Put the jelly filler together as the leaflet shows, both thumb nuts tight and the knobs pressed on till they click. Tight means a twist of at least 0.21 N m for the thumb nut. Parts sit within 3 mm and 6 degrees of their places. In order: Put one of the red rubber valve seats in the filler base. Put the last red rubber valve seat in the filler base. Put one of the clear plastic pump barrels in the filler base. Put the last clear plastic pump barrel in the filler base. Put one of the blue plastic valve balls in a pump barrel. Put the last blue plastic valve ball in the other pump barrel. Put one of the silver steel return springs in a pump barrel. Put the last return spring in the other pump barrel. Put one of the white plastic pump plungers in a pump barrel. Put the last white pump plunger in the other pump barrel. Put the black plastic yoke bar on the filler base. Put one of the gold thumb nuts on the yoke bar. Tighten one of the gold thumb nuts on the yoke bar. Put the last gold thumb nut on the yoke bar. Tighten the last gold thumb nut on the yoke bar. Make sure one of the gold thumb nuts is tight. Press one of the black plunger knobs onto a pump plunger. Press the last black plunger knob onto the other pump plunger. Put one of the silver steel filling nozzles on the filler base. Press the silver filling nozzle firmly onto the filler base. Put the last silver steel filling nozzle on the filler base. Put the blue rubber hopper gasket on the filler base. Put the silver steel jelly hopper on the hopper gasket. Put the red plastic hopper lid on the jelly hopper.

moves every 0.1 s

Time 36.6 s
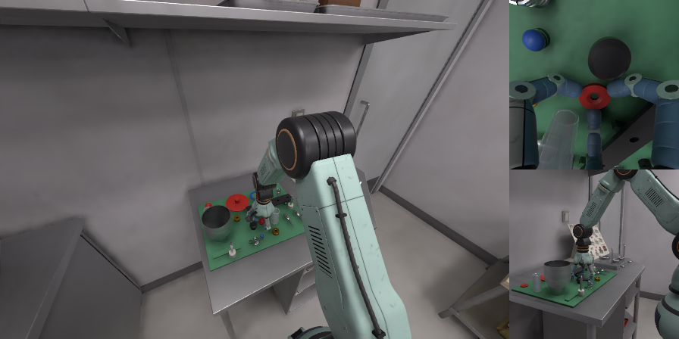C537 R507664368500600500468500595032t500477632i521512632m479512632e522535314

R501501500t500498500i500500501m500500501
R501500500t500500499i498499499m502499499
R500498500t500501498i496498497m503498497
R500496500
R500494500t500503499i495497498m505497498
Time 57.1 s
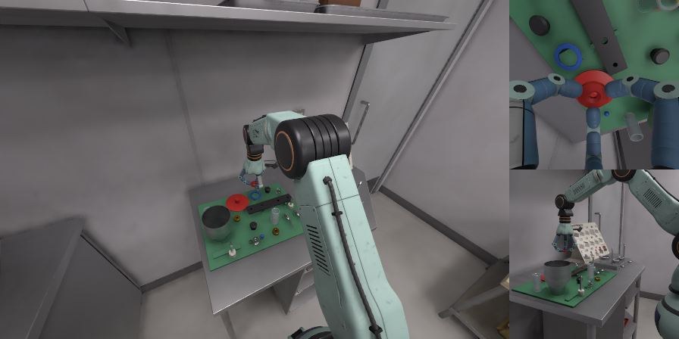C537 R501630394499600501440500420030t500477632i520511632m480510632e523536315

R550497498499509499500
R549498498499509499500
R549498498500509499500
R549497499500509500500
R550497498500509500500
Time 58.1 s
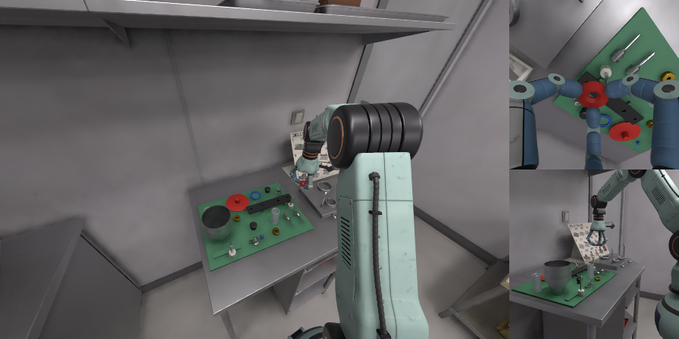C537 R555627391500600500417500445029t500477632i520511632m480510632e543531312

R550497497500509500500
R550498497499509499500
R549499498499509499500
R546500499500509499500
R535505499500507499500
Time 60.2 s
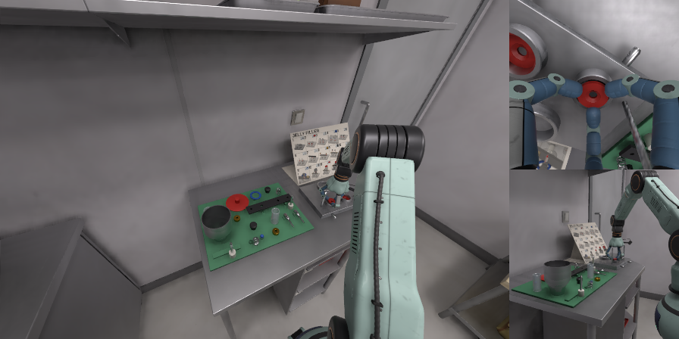C537 R591654389500600500407500464029t500477632i520511632m480510632e561544323

Rt500501500i499499500m501499500
Rt500499500i501501500m499501500
Rt500497499i503502500m497502500
Rt500495500i505503500m495503500
Rt500493500i507504500m493505500
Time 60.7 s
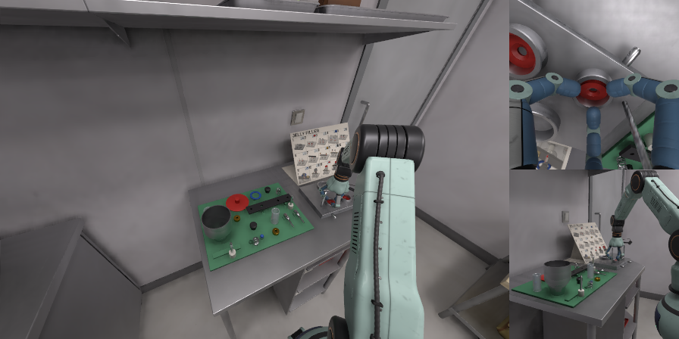C537 R591654389500600500407500464035t500474632i522512632m478512632e561544323

hold
hold
hold
hold
R500487500i500501500
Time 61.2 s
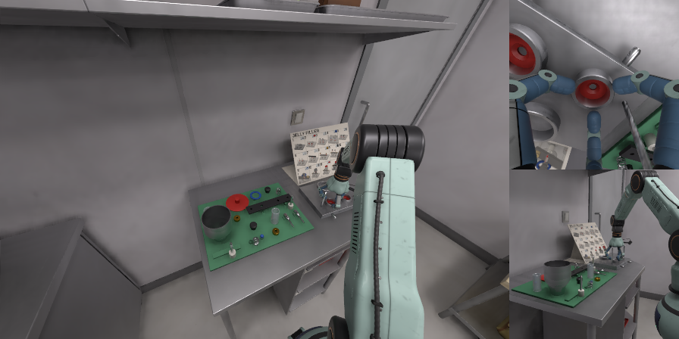C537 R591653389500600499407500464048t500468632i528515632m472516632e561544323

R500474500
R500468500
R500469500
R500469501500500500500
R500468500
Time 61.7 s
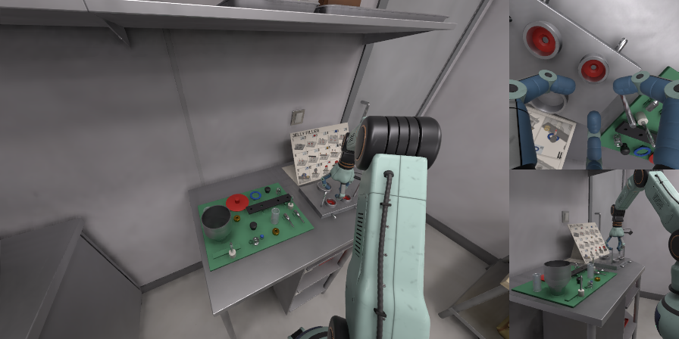C537 R591636390500600500407500464048t500468632i527516632m472516632e559538318

R500468500
R500471500
R500483500
R500494500
hold
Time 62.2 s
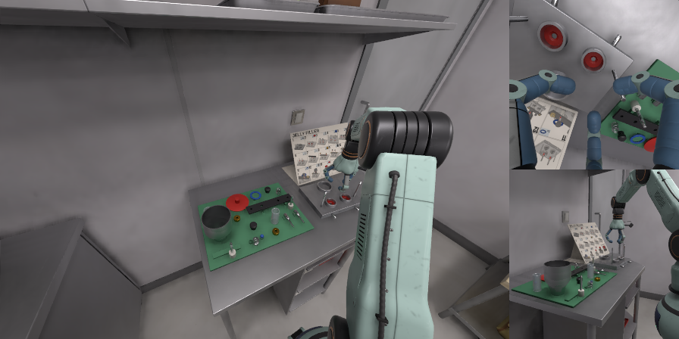C537 R591626389500600500407500464048t500468632i527516632m472516632e558534314

hold
Rt500500501i500500501m500500501
Rt500494506i505503506m495503506
Rt500481513i519511514m482511514
Rt500463514i529517514m471517514
Rt500462509i534519509m467519509
Rt500470502
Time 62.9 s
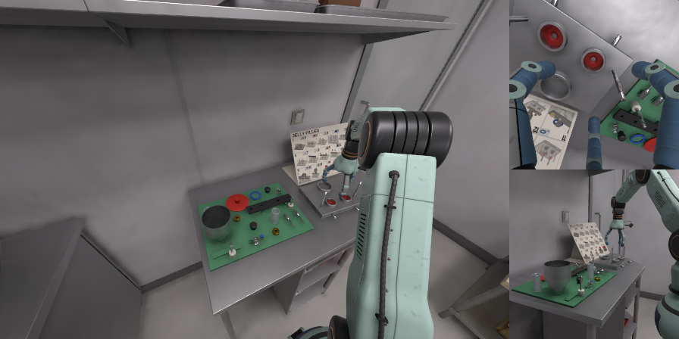C537 R591626389500600500407500464112t500435648i555532648m445532648e558534314

Rt500483499i516509499m484509499
Rt500492498
Rt500497499
R497500500500501500500t500505500i496498500m505497500
R483501495500504500500t500515500i490494500m510494500
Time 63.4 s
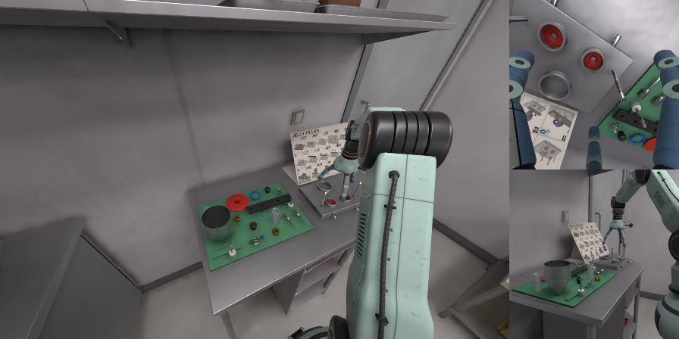C537 R590626389500600500406500465142t500419647i570540647m431540647e558534314

R468501490500508500500t500513500
R460500488500510500500t500509499i492495499m508495499
R459500487500510500500t500505499i492495499m509495499
R460499487500509500500t500504500i491495500m509495500
R461499488500509500500t500505500i490495500m510494500
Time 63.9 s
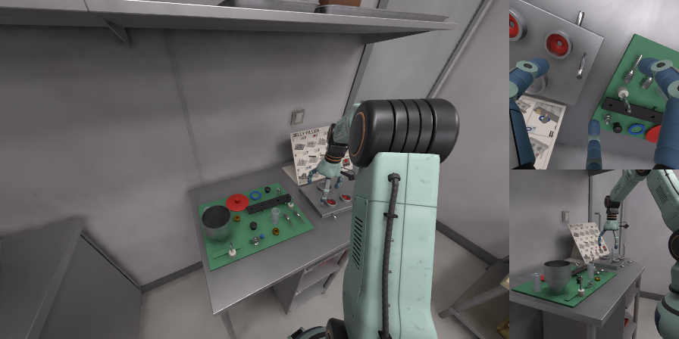C537 R570627383501600500402501481111t500435646i555531647m446531647e548527307

R460499488500510501500t500506500i490494500m510494500
R460500488500510501500t500508500i490495500m510494500
R459501487499510501500t500508500i490494500m510494500
R459500488499510501500t500508500i490494500m510494500
R460500488500509500500t500508500i490494500m510494500
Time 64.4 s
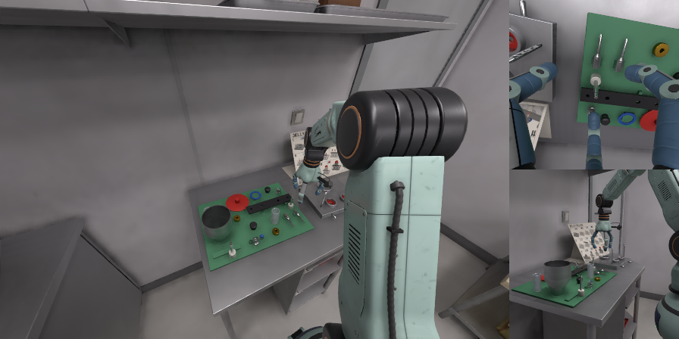C537 R548627377500600500400500500082t500446647i541523647m460523647e540523300

R460500488500509500500t500508500i490495500m505497500
R460501488500510501500t500511500i495497500m505498500
R462503489500509501500t500512500i496498500m504498500
R470507492500506501500t500501500m502499500
R477512493499504501500t500507498i487493496m513492496
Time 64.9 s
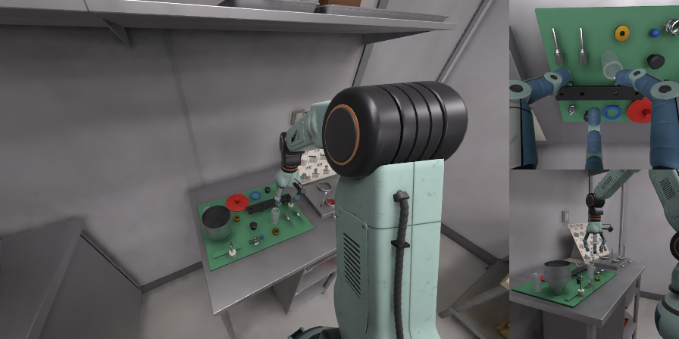C537 R528628371501600501401501516060t500460647i532519647m468519647e534521296

R481515495499503501500t500504500i499499500m501499500
R484515496500502500500t500509499i492495498m509495498
R491510497t500502501i506503502m495503502
hold
R500500500
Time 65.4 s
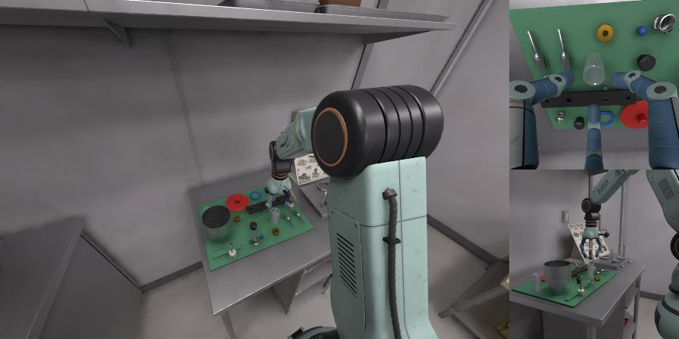C537 R521634369501600500402501519051t500465646i529516647m472516646e531522298

hold
R500501500m499501500
R500509500
R500517500
R500520500
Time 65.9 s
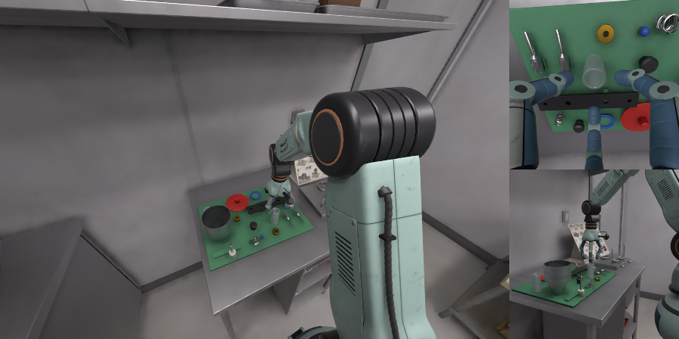C537 R521638369500600500402500519056t500464647i531518647m469518647e531524300

R500519500
R500517500
R500515500
R500514500
R500513500
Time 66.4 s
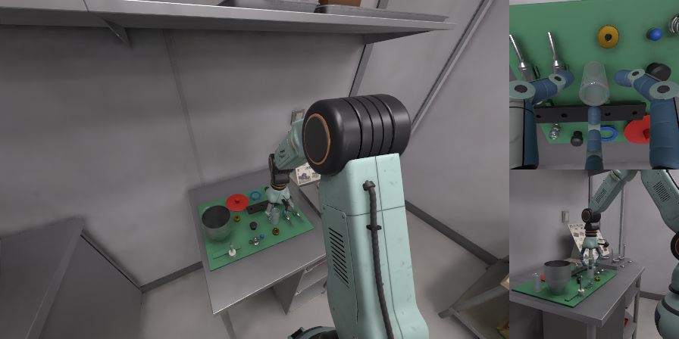C537 R521647369500600500402500519056t500464647i531518647m469518647e530527305

R500509499
hold
hold
hold
Rt500505500i495497500m505497500
hold
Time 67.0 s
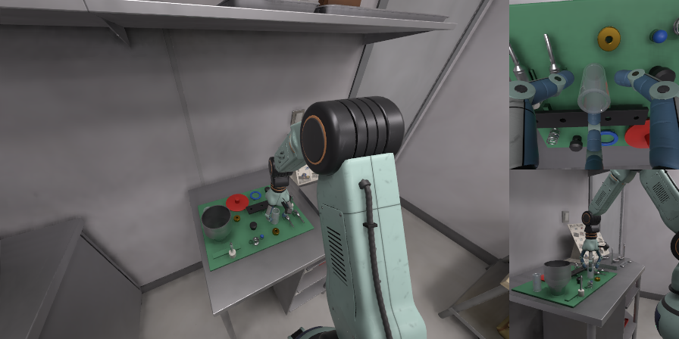C537 R521649369500600500402500519054t500465647i531518647m470518647e530527306

Rt500505500i495497500
Rt500505500i495497500m505497500
Rt500505500i495497500m505497500
Rt500505500i495497500m505497500
Rt500505500i495497500m505497500
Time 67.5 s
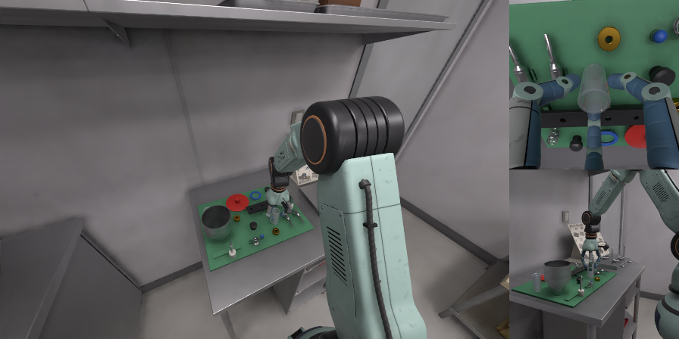C537 R521649369500600500402500519036t500474647i523513647m477513647e530527306

Rt500505500i495497500m505497500
Rt500505500i494497499m505497499
Rt500502499i495497498m504497498
Rt500506497i490494495m509494495
Rt500510495i485492492m514492492
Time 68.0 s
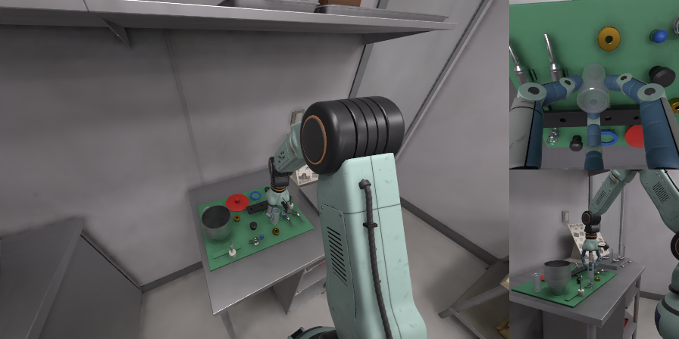C537 R521649369500600500402500519030t500476647i520511647m480511647e530527306

Rt500511495m515492493
hold
Rm514493494
hold
Ri487492493
R500497501
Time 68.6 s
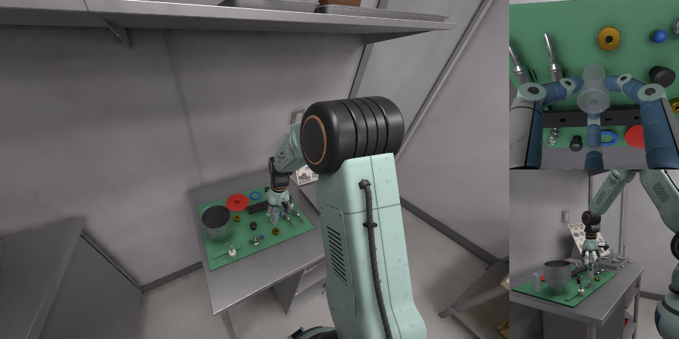C537 R521649369500600500402500519029t500477646i519511647m480511646e530527306

R500493501
R500485500
R500474499
R500467499
R500465499
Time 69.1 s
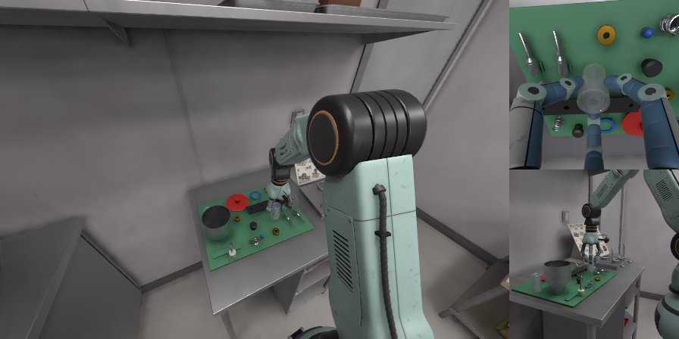C537 R521638369500600500402500519029t500477646i519511646m480511646e531524300

R500473500
R500488500
hold
R500500501
hold
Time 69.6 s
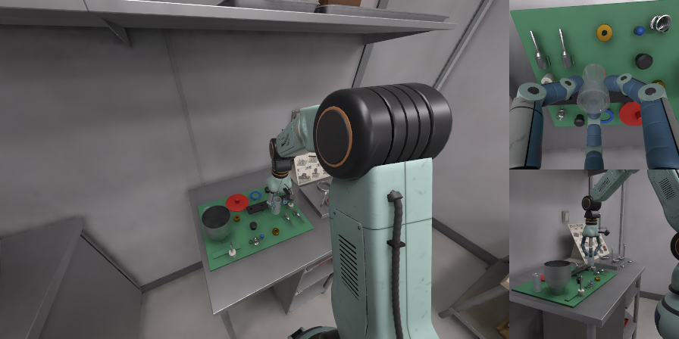C537 R521632369500600500402500519029t500477646i519511646m480511646e531522297

R507493502500501500500
R518482506500503500500
R527475508500504500500
R530475510500505500500
R532479510500505500500
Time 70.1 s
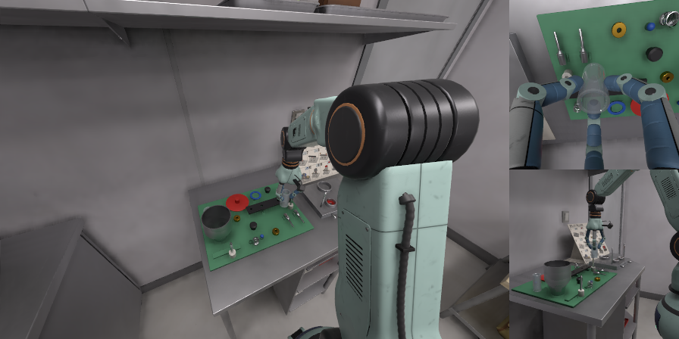C537 R531622372500600500403500525029t500477646i519511646m480511646e535520295

R534485511500506500500
R536490511500506500500
R538494510500506499500
R538495511500507499500
R538494512500507500500
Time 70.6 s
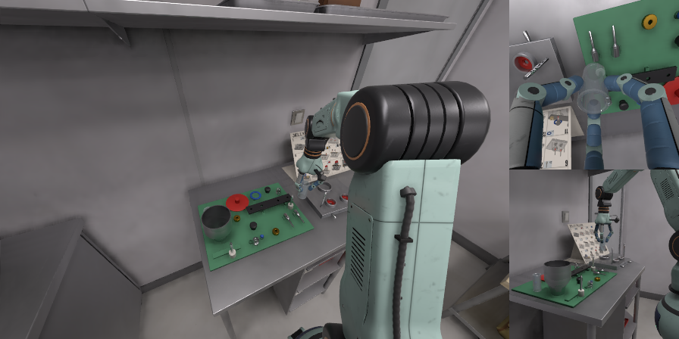C537 R551617378500600500407500536029t500477646i519511646m480511646e540522298

R539494512500506500500
R539494511500506499500
R538495511500507499500
R538496512500507499500
R539498512500506500500
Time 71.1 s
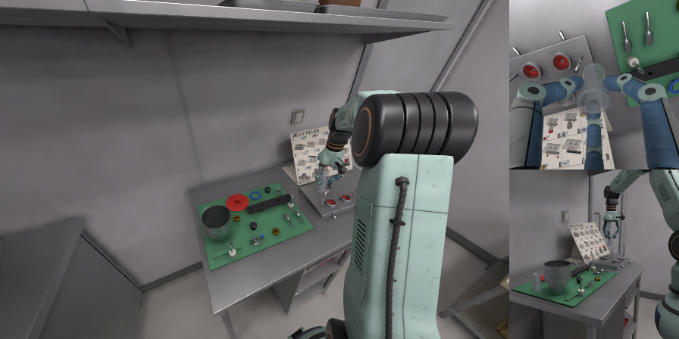C537 R572614384500600500412500547029t500477646i519511646m480511646e548526304

R539500513500506500500
R539501513500507499500
R537502514500507499500
R538503514501507500500
R538504513501507500500
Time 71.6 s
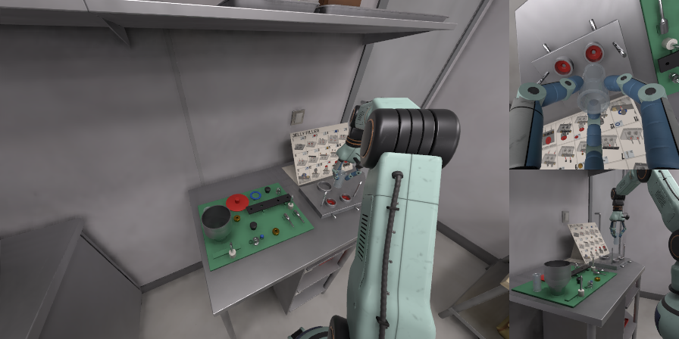C537 R593614391500600500418500558029t500477646i519511646m480511646e559534313

R538504512500507499500
R536505512500507499500
R529508510500505499500
R518512507
R510516504501501500500
